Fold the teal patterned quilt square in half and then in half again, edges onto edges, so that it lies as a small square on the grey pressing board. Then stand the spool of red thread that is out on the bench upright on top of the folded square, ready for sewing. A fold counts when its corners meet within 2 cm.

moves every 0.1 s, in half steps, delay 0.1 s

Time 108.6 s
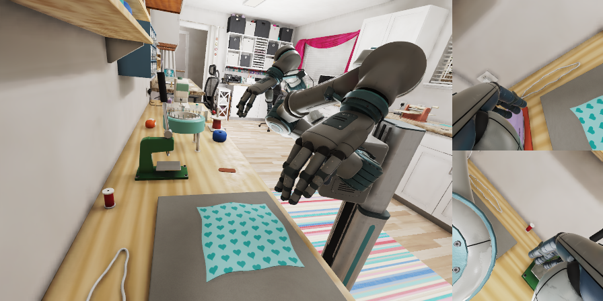C523 R531536428500600501412501453093t515490622i521603619m504605623r487605619l472601598e590509516 L538542326500600501589500546093t515510622i521397619m504395623r487394619l472398598e549531409

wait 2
Li501500500r500508502l500502501
Li502500500m501500500r500536501l501519507
Lm502500500r501558485l504543503
Lr503561465l508561482
Li501500500r504539462l509549468
Lr503517472l506526473
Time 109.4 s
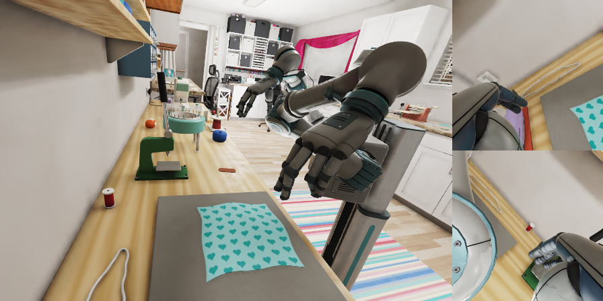C523 R531536428500600501412501453093t515490622i521603619m504605623r487605619l472601598e590509516 L538542326500600501589500546093t515510622i523397619m506395623r490460599l477452596e549531409

Lr501503489l503508484
Lr500501495l502501497
Lr500501496l502501497
Ri501500500r500493502l500498501 Lr500501497l501500498
Ri502500500m501500500r500464501l501481507
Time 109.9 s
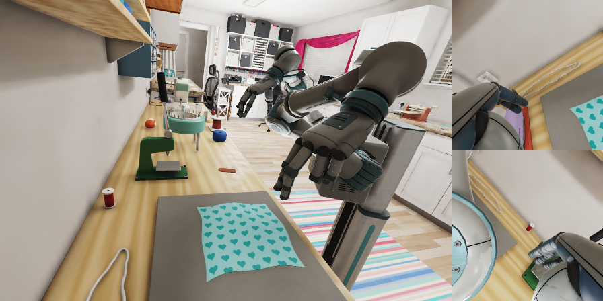C523 R531536428500600501412501453093t515490622i521603619m504605623r487605620l472601598e590509516 L538542326500600501589500546093t515510622i524397619m506395623r491468580l481468573e549531409

Rm502500500r501442485l504457503 Ll501500499
Rm502500500r503439464l509439482 Ll501500499
Ri501500500r504461461l509451468
Rr503483472
Rl503493484
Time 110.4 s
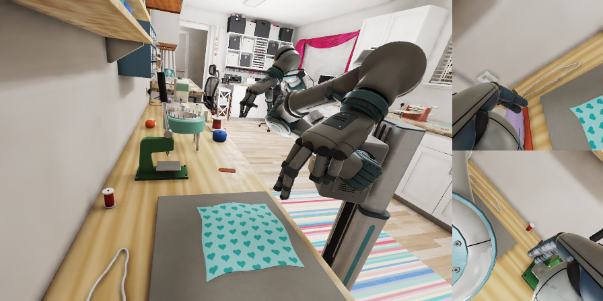C523 R531536428500600501412501453093t515490622i524603619m506605623r491533584l480534578e590509516 L538542326500600501589500546093t515510622i524397619m506395623r491469579l482468571e549531409

Rr500499495
Rl501499497
Rr500500498 L499500502
L497500503
L496500507498502501500
L495500511e496514507
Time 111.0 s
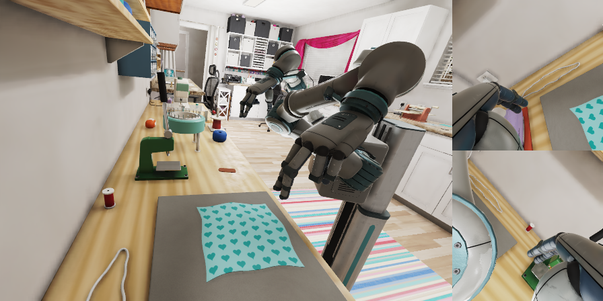C523 R531536428500600501412501453093t515490622i524603619m506605623r491532579l481532571e590509516 L538542327500600500589500546093t515510622i524397619m506395623r491469579l482468571e549531410

L493500515498502501500e494518506
L491500516496502501500e493520508
L488500517496504501500e494522513
L488500519496504501500e494524513
L487504523494506500500e495528515
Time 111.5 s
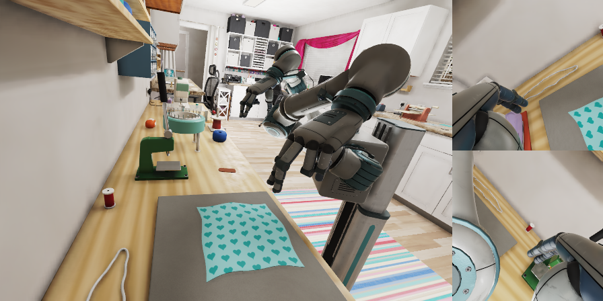C523 R531536428500600501412501453093t515490622i524603619m506605623r491532578l481532571e590509516 L535542331499600497590503544093t515510622i524397619m506395623r491469579l482468571e547537413

L487506523492506500500e495532517
L487510521488508498500e495536517
L490514514483508495500e496540520
L495520503476508489500e498542520
L502522488473506486500e499536516
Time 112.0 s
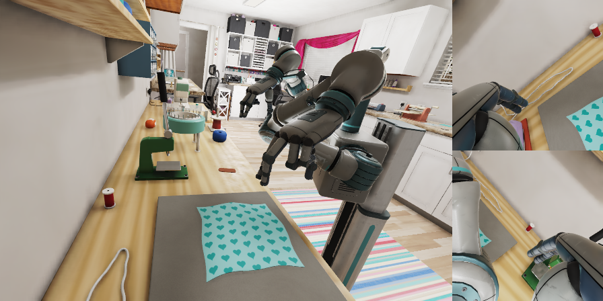C523 R531536428500600501412501453093t515490622i524603619m506605623r491532578l481532571e590509516 L532545335501599484593505537093t515510622i524397619m506395623r491469579l482468571e546547418

L508522475474504484500e500524513
L512518468474502484500e500518506
L514514462474500484500e500516506
L514510460474498484500e501512504
L515506457472498483500e500514506
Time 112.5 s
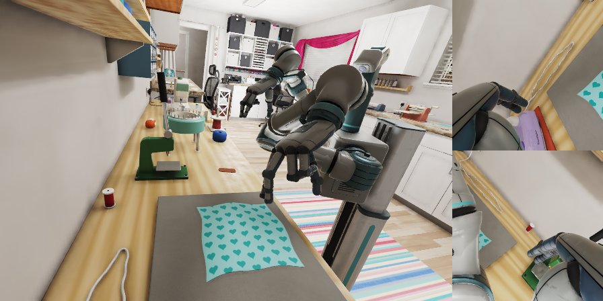C523 R531536428500600501412501453093t515490622i524603619m506605623r491532578l481532571e590509516 L535550326514591461594500534093t515510622i524397619m506395623r491469579l482468571e546552420

L518504455472496483500e500514506
L518500453470496482500e501512504
L516496453469496484500e501510504
L517492451467494484500e500514506
L519488451465492483500e501514504
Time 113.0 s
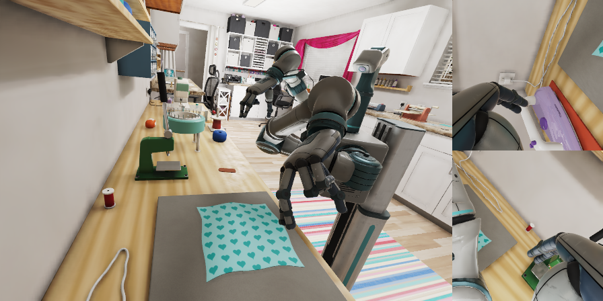C523 R531536428500600501412501453093t515490622i524603619m506605623r491532578l481532571e590509516 L540549313529574439592495538093t515510622i524397619m506395623r491469579l482468571e546555421

L518484453463492485500e501518504
L518478455463492485500e501514504
L519474458461492484500e502512507
L520470462461492484500e502514507
L519466466458490485500e503514505
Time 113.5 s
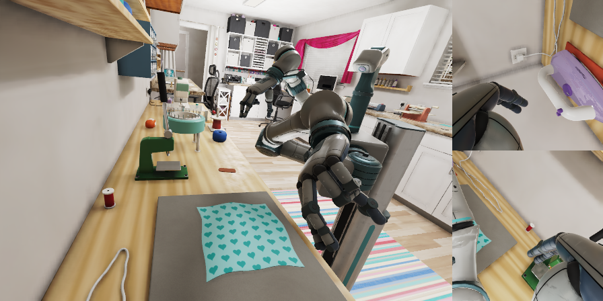C523 R531536428500600501412501453093t515490622i524603619m506605623r491532578l481532571e590509516 L546543300543544421589496546093t515510622i524397619m506395623r491469579l482468571e547558422

L520462468458488485500e501516504
L520458475457488485500e501520504
L522458482456486487500e503516505
L521456487456486487500e503512505
L519452493454486486500e501512504
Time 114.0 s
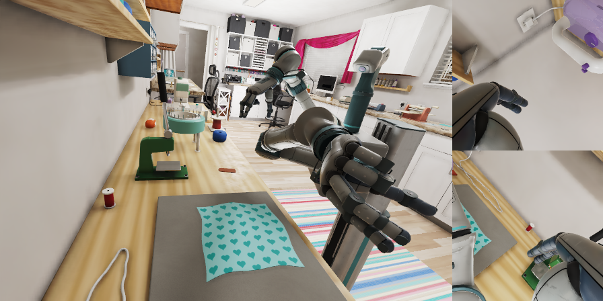C523 R531536428500600501412501453093t515490622i524603619m506605623r491532578l481532571e590509516 L552530292556506417583505556093t515510622i524397619m506395623r491469579l482468571e547562423

L518456497456484487500e502512501
L517464499460482488500e500504500
L515472498462480486500e497494497
L512486493469478486500e496482493
L513510483480474490500e493466481
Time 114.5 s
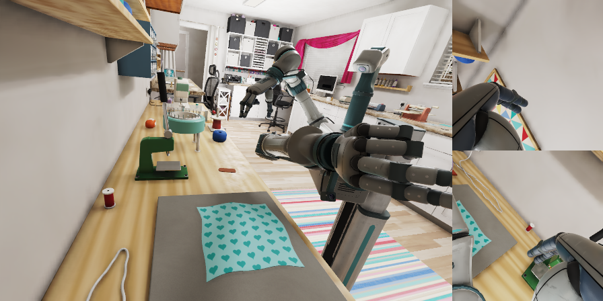C523 R531536428500600501412501453093t515490622i524603619m506605623r491532578l481532571e590509516 L557520292565472429576517563093t515510622i524397619m506395623r491469579l482468571e547562423

L513544472495468494500e494444479
L508580467515464498500e497426470
L500610473533464502500e502414465
L488630490546466506500
L473642515561468506500
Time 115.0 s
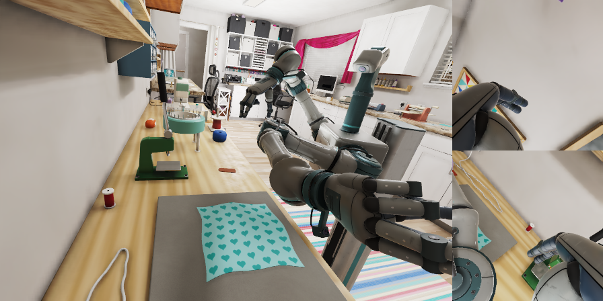C523 R531536428500600501412501453093t515490622i524603619m506605623r491532578l481532571e590509516 L559538286582472451553508584093t515510622i524397619m506395623r491469579l482468571e547542414

L459644546577472502500
L447634578591482496500e540402464
L443610604602496489500e551404470
L451574619602512481500e563408473
L463542622601528472500e574410477
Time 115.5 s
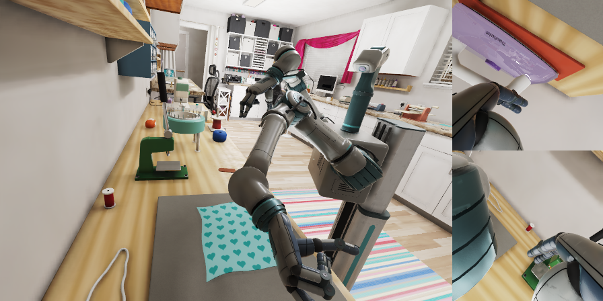C523 R531536428500600501412501453093t515490622i524603619m506605623r491532578l481532571e590509516 L547573305589502455537440571093t515510622i524397619m506395623r491469579l482468571e558516406

L476518614594544466500e578420476
L473504609587560468500e584426471
L443494610586574480500e583436454
L385482618585582503500e568450422
L342464619578572526500e542472396
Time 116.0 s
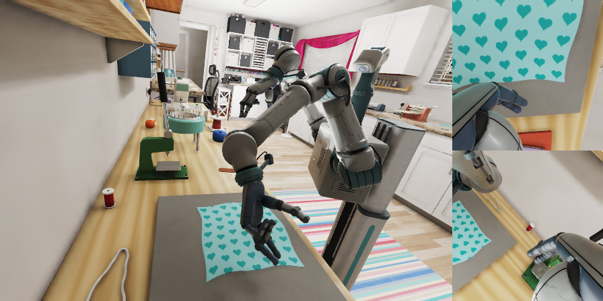C523 R531536428500600501412501453093t515490622i524603619m506605623r491532578l481532571e590509516 L533577335558531425528406482093t515510622i524397619m506395623r491469579l482468571e579498395

L344448607568556531500e516494386
L383448583556550521500e498512389
L428460564540552506500e490526395
L469476541521558492500e485536404
L492488519503564484500e483540413
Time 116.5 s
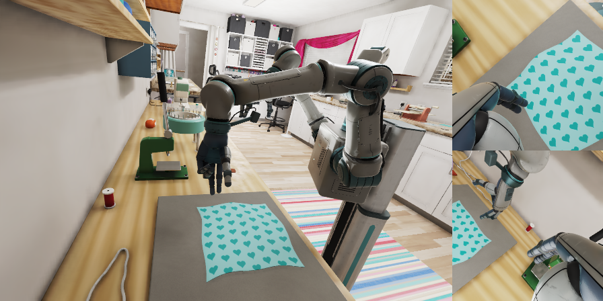C523 R531536428500600501412501453093t515490622i524603619m506605623r491532578l481532571e590509516 L501566361509575435513434426093t515510622i524397619m506395623r491469579l482468571e579502367

L501490498491564483500e483542426
L498482485481562486500e483546432
L492470472477556493500e488548438
L485458460475552501500e491550441
L483446447475544507500e497552443
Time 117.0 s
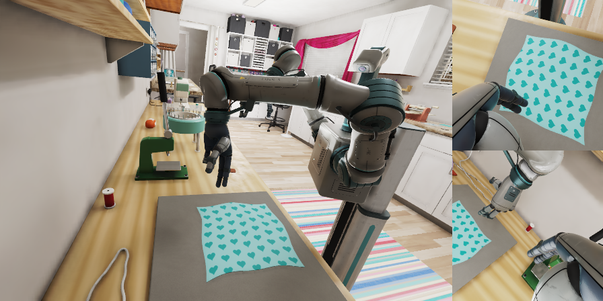C523 R531536428500600500412501453093t515490622i524603619m506605623r491532578l481532571e590509516 L499561359482568429468428439093t515510622i524397619m506395623r491469579l482468571e577511352

L482434436473536513500e500554444
L487430427474526517500e503554449
L495436421477512522500e506556452
L501450421483494528500e508562452
L510474428495474536500e510566455
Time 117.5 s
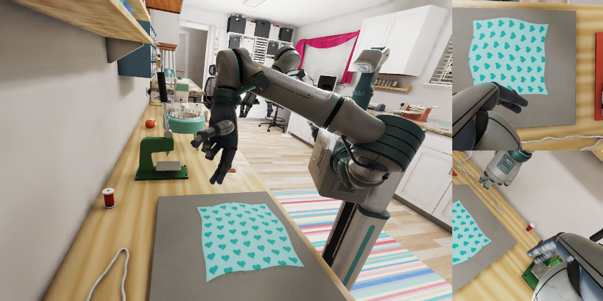C523 R531536428500600500412501453093t515490622i524603619m506605623r491532578l481532571e590509516 L495543341453547425464412468093t515510622i524397619m506395623r491469579l482468571e577526337

L516504440511456545500e515570457
L519530458525444547500e518568462
L517544478534440546500e518560470
L512548493537442543500e518552476
L511548503538444539500e518546481
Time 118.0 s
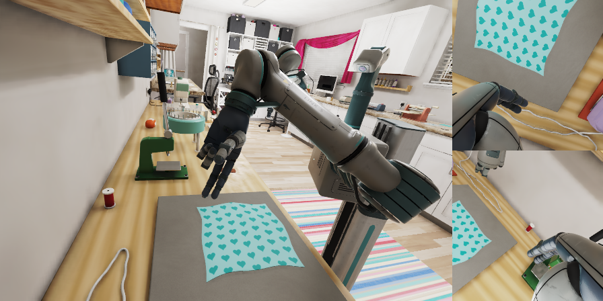C523 R531536428500600501412501453093t515490622i524603619m506605623r491532578l481532571e590509516 L499545326470543415516414452093t515510622i524397619m506395623r491469579l482468571e581544326

L510544507540446535500e520540483
L508540509541448531500e521534486
L507538511539448529500e523532486
L505534512537452528500
L505528512537454528500
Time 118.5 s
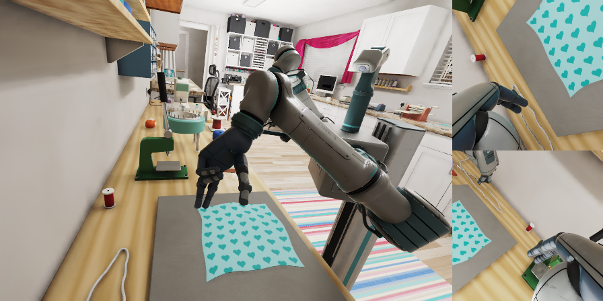C523 R531536428500600501412501453093t515490622i524603619m506605623r491532578l481532571e590509516 L503558328496570428570451449093t515510622i524397619m506395623r491469579l482468571e588556321

L505522512536456526500
L503520509535458523500
L502516507533460523500
L502512507532462520500
Re500500500 L502508507530466519500e525512495
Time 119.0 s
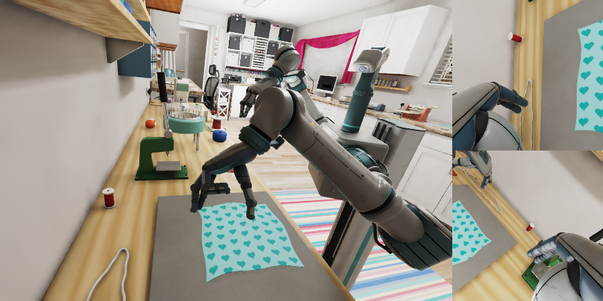C523 R531536428500600500412501453093t515490622i524603619m506605623r491532578l481532571e590509516 L504564332502588452593481469093t515510622i524397619m506395623r491469579l482468571e593561319

L501504504528468519500
L501504502526470516500
L501500502524472516500
L501502502521476515500
L500500500519478512500e520506496
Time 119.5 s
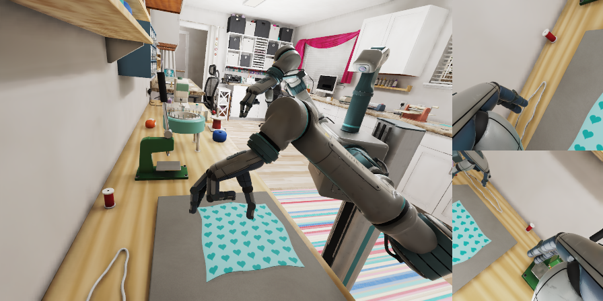C523 R531536428500600501412501453093t515490622i524603619m506605623r491532578l481532571e590509516 L504566334496597478600503498093t515510622i524397619m506395623r491469579l482468571e600565318

L500498500517480512500
L500498500515482511500
L500496500514484510500
L502496501512488508500
L502498501511490505500e516498496
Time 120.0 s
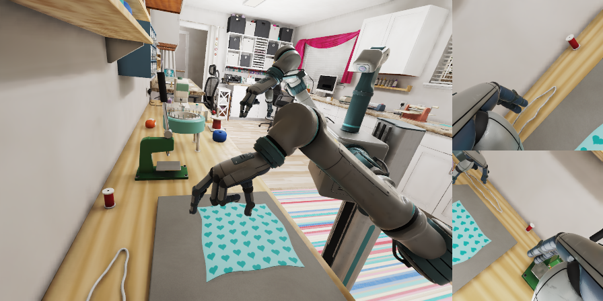C523 R531536428500600501412501453093t515490622i524603619m506605623r491532578l481532571e590509516 L504565335489599491598513516093t515510622i524397619m506395623r491469579l482468571e604567317

L500498500507492504500
L500500500505494504500
hold
hold
hold
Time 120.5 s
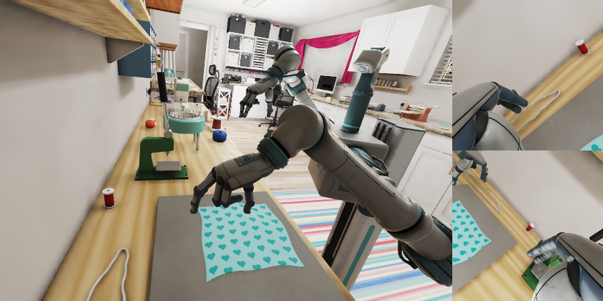C523 R531536428500600501412501453093t515490622i524603619m506605623r491532578l481532571e590509516 L504565335486599496596515522093t515510622i524397619m506395623r491469579l482468571e606566317

R496516486500502500500t500512500i500490503m500488500 L506506500t500496501i500502501m500502501r500500499
R490536472500504500500 L514514502501500498500t500486502i500506502m500507501r500501496l501500498
R486552458500506500500t500511500m500489500 L520524502501500496500t500494501i500502501m500503500r500500499l501500500
R482564450500510500500t500511500i500489502m500489500 L524528503502500494500t500485502i500506502m500508501r500501496l501500497
R481570444499510502500t500506500i500497500m500497500r500500499l501500499 L530532505502500494500t500507498i500498499m500498499r500500501l500499501
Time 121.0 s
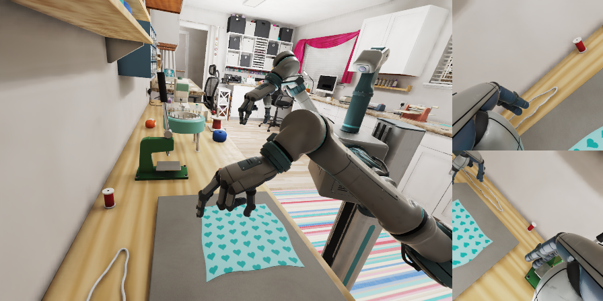C523 R529542423501600501410501456077t515501622i524594622m506594623r491532578l481532571e587510513 L506568335487599497597514522086t515501624i524401621m506400624r491469577l482468569e608568317

R480574442499510502500t501520498i499491501m500491499r500499496l501500497 L534534504502500494500
R481576440498510501500t500501500i500497500m500497500r500500499l501500500 L536538505502500494500t500510498
R479576439498510501500t500499500 L538540505502500494500
R479578439500510500500t500501500i500495500m500496500l501500501 L538542505502500492500l501500501
R479576439500510500500t501520497i499487500m500487498r500499496l501500497 L536540505502500492500
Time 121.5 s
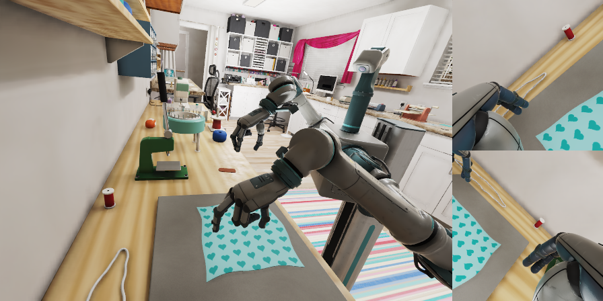C523 R523564406500600500406500465059t515511622i524585623m506585623r491531578l482532570e577515495 L517578337492600498597508523093t515507622i524399620m506398623r491469578l481467570e620573318

R478576441499510502500t500499500i500501500m500501500r500500501l500501501 L534536506502500494500
R480574444499510502500r500500501 L530530505502500494500
R481568446498510501500t499487501l500501502 L526526504502500494500
R483560453498508501500 L522524503
R488548463499506502500 L518520503501500496500
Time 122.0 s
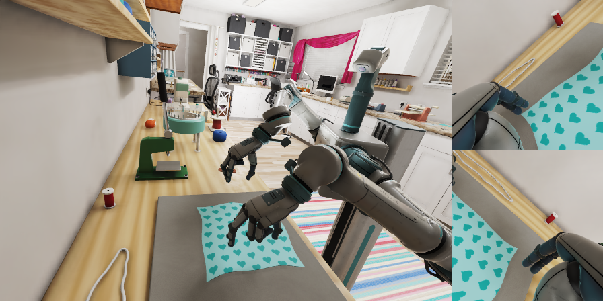C523 R518584391500600500403500474059t515511622i524585623m506585623r491531578l481533570e572524478 L525587338497600499597503523093t515507622i524399620m506398623r491469578l482468570e628576320

R491532474499506502500 L514514502
R494516486
L502502501
hold
hold
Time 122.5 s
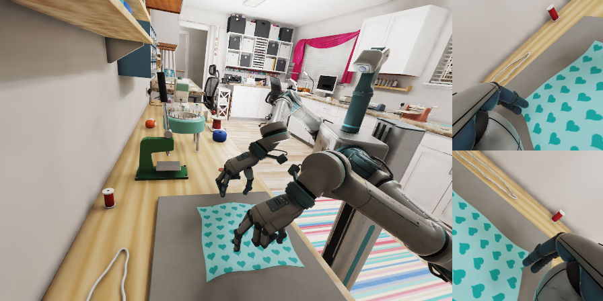C523 R516590386499600500403499477060t515510622i524585623m506585623r491531578l481533570e572527473 L528590338499600500597501523093t515507622i524399620m506398623r491469578l482468570e630577321

R498516499e491514501 L499512498
R497530497e483528501 L495526494501500498500
R495538496501500498500e482534499 L494534492
R495536496e487528496 L494534492501500498500
R497534497 L495530494
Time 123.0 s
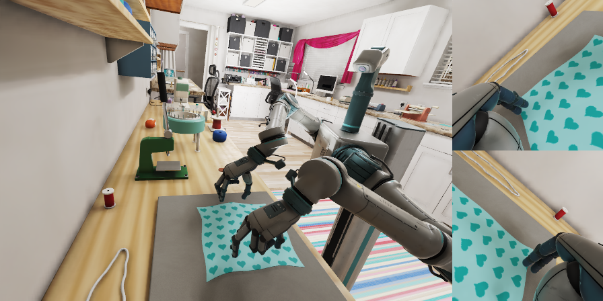C523 R515596385500600500403500477060t515510622i524585623m506585623r491531578l481533570e568533473 L527595337500600500597500523093t515507622i524399620m506398623r491469578l482468570e631577321

R497530497 L497526495
R496520499 L499516498
L498506499
R500500500
L500500500
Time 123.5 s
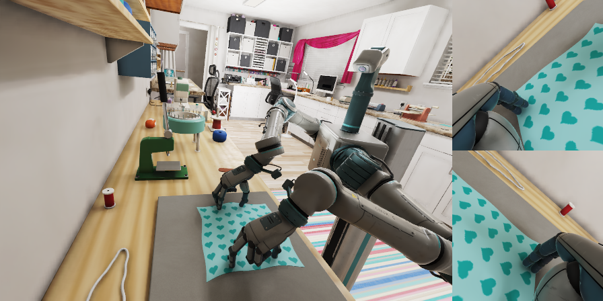C523 R515601385500600500403500477060t515510622i524585623m506585623r491531578l481533570e568535472 L526600336500600500597500523093t515507622i524399620m506398623r491469578l482468570e631578321

hold
R504498501 L504500501
R508498502 L508498502
R508498502
hold
L500500500501500498500
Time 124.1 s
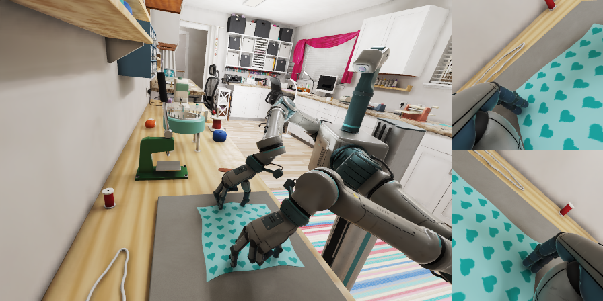C523 R516601385500600500403500477060t515510622i524585623m506585623r491531578l481533570e568535473 L527600336500600500597500523093t515507622i524399620m506398623r491469578l482468570e632578322

hold
hold
L500500500
R500504500 L500504500
R500508500 L500506500
R500510500 L500508500
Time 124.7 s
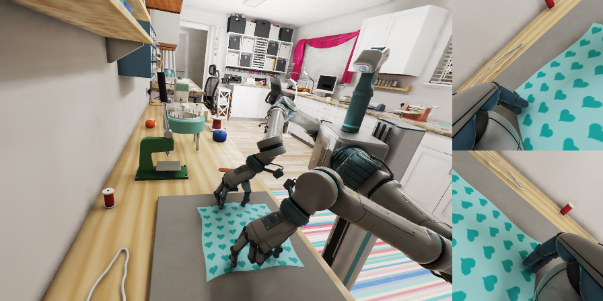C523 R516601385500600500403500477060t515510622i524585623m506585623r491531578l481533570e568535473 L527600336501600500597499523093t515507622i524399620m506398623r491469578l482468570e632578322

R500510500 L500508500
L498510499
L499512498
R498512499502500499500m501499500 Lm501500501
hold
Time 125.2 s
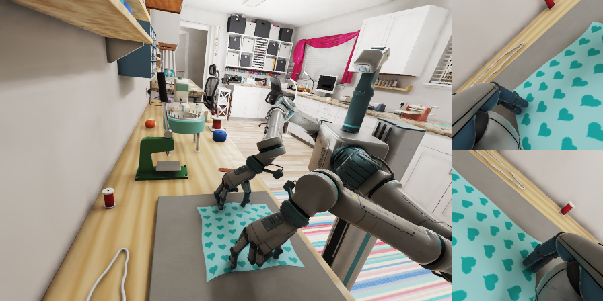C523 R516601385500600500403500477060t515510622i524585623m506586623r491531578l481533570e568535473 L527601336500600500597500523093t515508622i524399620m506398622r491469578l482468570e633578322

L498510499
R501510498m500499500 L498510499
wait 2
L498510499501500498500
L498510499500500500500
hold
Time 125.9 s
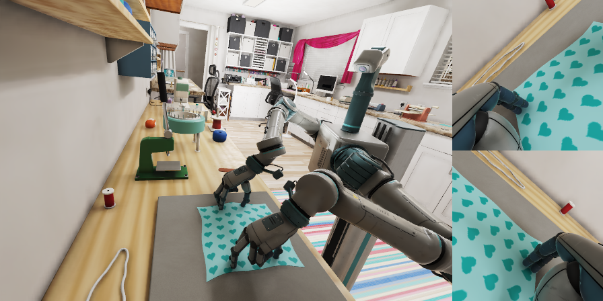C523 R516602385500600500403500478060t515510622i524585623m507586623r491531578l481533570e568535472 L527601336499600499597501523093t515508622i524399620m506398623r491469578l482468570e633579322

L499510498500502500500
R498512499t500499501
Lt500499500
Rm500498501 Lm501499499
hold
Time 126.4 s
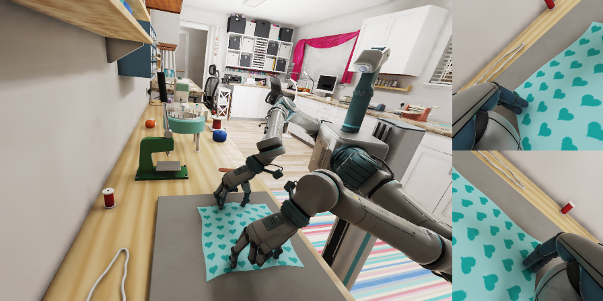C523 R516601385501600500403501477060t515510622i524585623m507585623r491531578l481533570e568535472 L527601336499600499597501523093t515508622i524399620m507397623r491469578l482468570e633579322

R501512498
Rt500499500m499499500
R501512498501498498500 L498510499501500498500t499499500
L498510499501500496500m499500500
R500510500
hold
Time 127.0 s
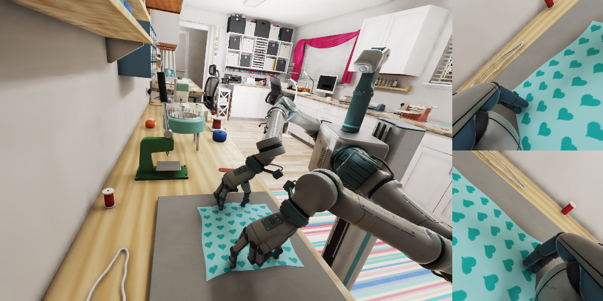C523 R516601385501600500403501477060t515510622i524585623m506585623r491531578l481533570e568535472 L527601337500600500597500523093t515507622i524399620m506397622r491469578l482468570e632578322

Lm500500501
Rm500499500 Lt500499501
hold
Rm501499500 L499510498
Rt500505500i500494500m501494500 Lm500500501
Rt500512500i500488500m500488500 L499510498
Rm500488500
R498512499i500490500m500488500 Lm500501500
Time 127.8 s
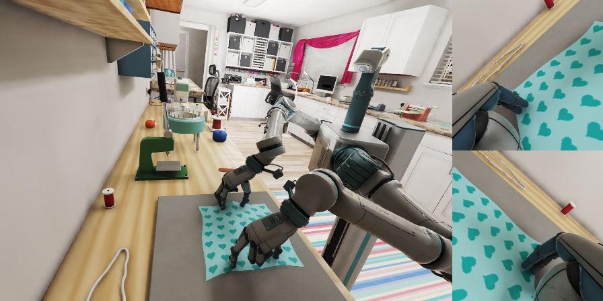C523 R516601385501600500403501477048t515515622i524577623m506579623r491531578l481533570e568535472 L527601336500600499597500523093t515507622i524399620m506397623r491469578l482468570e632578322

R498512499t500506500i500487500m500488500
Rt500505500i500488500m500488500 Lt500500499
Rt500506500i500493500m500495500
R498510499t500511499i500496499m500495500
Rt500512500
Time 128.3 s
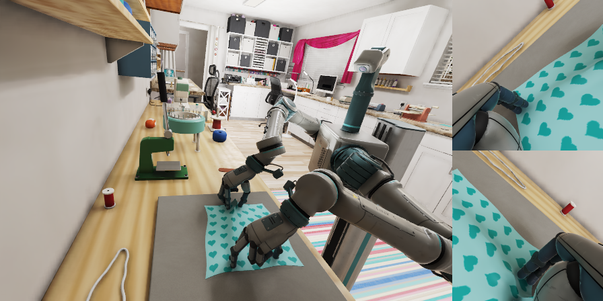C523 R516601385501600500403501477027t515521622i524562623m506564623r491531578l481533570e568535472 L527601336500600499597500523093t515507622i524399620m507397623r491469578l482468570e632578322

Rt500503499m500499500 L499512498
Rt501507498i499494499m500495499r500499497l501499498
Rt501514495i499490498m499492497r500499496l502499496 Lm499501501
R498510499t501516495i498490498m499491497r500499496 L499510498t500500501
Rt501513496i499492498m499492498r500499496l502500496
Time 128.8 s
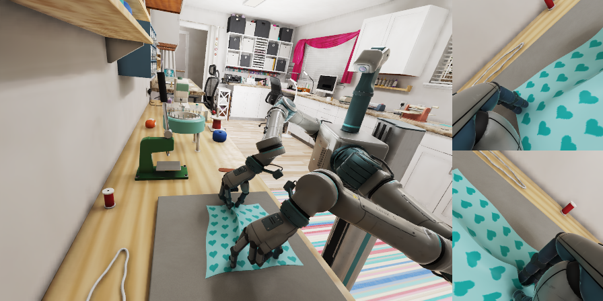C523 R516602385501600500403501477003t516537619i523553621m506556620r492531575l483532567e567536472 L527601336499600499597501523093t515507622i524399620m507397623r491469578l482468570e633578322

Rr500499496l502499496 Lt500500501
Rt500506499i500496499m500496500r500499496
Rt500503500i500497499m500497500r500499496l501499496
Rt500504500i499496499m500497500r500499496l500500497 Lt500497500i500504502m500504500
R500510500t500511497i498493498m500493498r500499496
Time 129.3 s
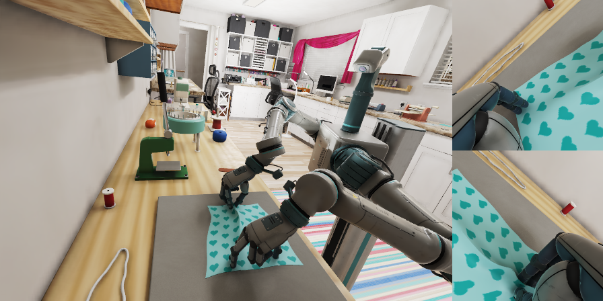C523 R516602385501600500403501477002t516537620i523553621m506554622r492529570l484530561e567535472 L527601336500600500597500523093t515507622i524399620m506398623r491469578l482468570e633578322

Rt501514495i498491497m500492497r500499496l500500498 Li500504501
Rr500499496l500500498 Lt500496500i500505501m500505500
R501512498r500500496l500500498 Lt500495500m500506500
Rm499492497
Lt500495500i500512501m499507500
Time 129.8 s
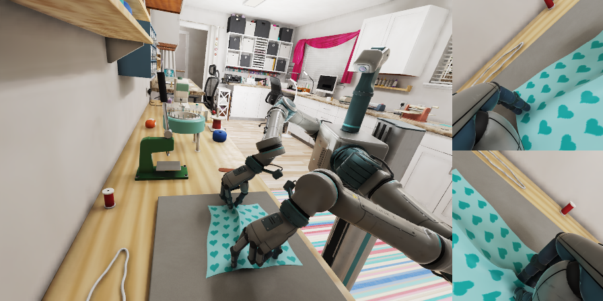C523 R516602385500600500403501477001t517537620i524553621m507553622r492528566l483531557e568535472 L527601336500600500597500523086t515504622i524406622m507400622r491469578l482468570e632578322

Rt500514495r500501498 Lt500495500i500512501m499507501
Rt500515494m499492496 Lt500495500i500511501m499507501
Ri498491496r500501498 Lt500495500i500509501m500507501
R501510498l501500500 Lt500495500i500507500
Lt500495500i500505500
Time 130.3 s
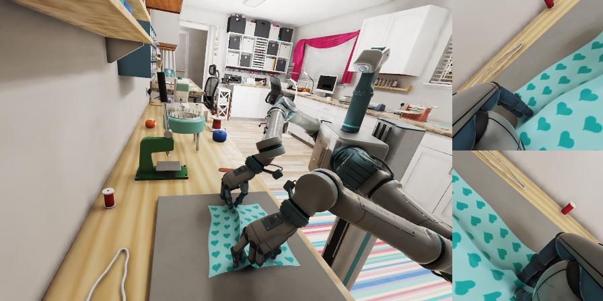C523 R516602385501600500403501477001t517537620i524553621m506553622r492529564l483531557e568535472 L527601336500600500597500523071t516499622i524419623m507406623r491469578l482468570e632578322

Lt500495500i500503500m500506500
R501512498 Lt500495500i500505500
L499510498t500495500m500505500
Lt500495500i500505500m500505500
Lt500495500i500506500m499505500
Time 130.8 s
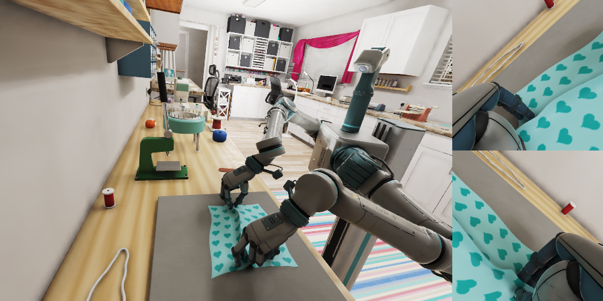C523 R516602385500600500403501477001t517537620i525553621m506552622r492529564l483531557e568536472 L527601336500600500597500523061t515493622i524424623m507411622r491469578l482468570e632578322

Lt500495500m499505500
R502510501 Lt500495500i500507500m500505501
Lt500495500i500507500m500505501
R501512498 Lt500495500i500508500m500505500
Lt500495500i499508499m500505500
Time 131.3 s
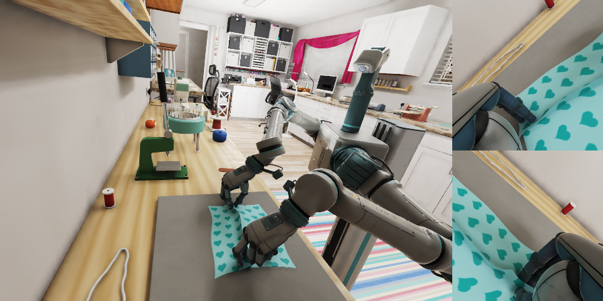C523 R516602385501600500403501477001t517537620i525553621m506552622r492529564l483531557e568535472 L527601336500600500597500523048t515488622i524432623m507417623r491469578l482468570e632578322

Lt500495500i499508499m500505500
R501510498 Lt500495500i500507499m500505500
Lt500494500
Lt500494500i500504499m500505500
R501512498 Lt500494500i500505499
